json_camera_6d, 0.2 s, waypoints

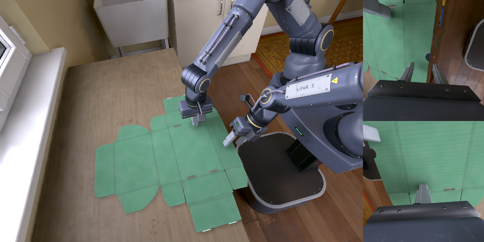R 54 7 726, 5 59 81, -97 23 -10, 0. L 188 79 674, -35 62 70, 90 4 42, 49. Base. Camera 612, -5 -59 -81
{"right": {"position": [0.054, 0.007, 0.726], "rotation": [0.245, 0.777, -0.580, -0.968, 0.228, -0.103], "gripper": 0.000}, "left": {"position": [0.188, 0.079, 0.674], "rotation": [-0.237, -0.780, 0.580, 0.904, 0.041, 0.425], "gripper": 0.049}, "base": [0.000, 0.000, 0.000]}

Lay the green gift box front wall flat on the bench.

{"right": {"position": [0.055, -0.005, 0.714], "rotation": [0.245, 0.777, -0.581, -0.968, 0.226, -0.106], "gripper": 0.000}, "left": {"position": [0.184, 0.080, 0.674], "rotation": [-0.237, -0.780, 0.580, 0.892, 0.062, 0.448], "gripper": 0.049}, "base": [0.000, 0.000, 0.000]}
